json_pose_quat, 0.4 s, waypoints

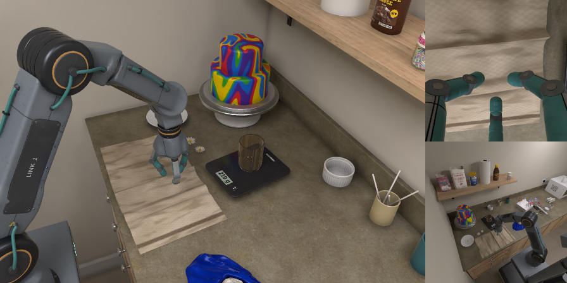R 485 192 70, 1 1 -100, 82 -57 0, 35, tips 0 -26 147, 22 13 146, -22 12 146. Camera 253 -604 844, 32 71 -62, 92 -40 1
{"arm": {"position": [0.485, 0.192, 0.070], "rotation": [0.005, -0.887, -0.461, -0.006], "gripper": 0.035, "thumb": [0.000, -0.026, 0.147], "index": [0.022, 0.013, 0.146], "middle": [-0.022, 0.012, 0.146]}}

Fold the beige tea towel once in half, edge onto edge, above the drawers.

{"arm": {"position": [0.460, 0.082, 0.044], "rotation": [0.006, -0.854, -0.521, -0.006], "index": [0.022, 0.013, 0.147]}}
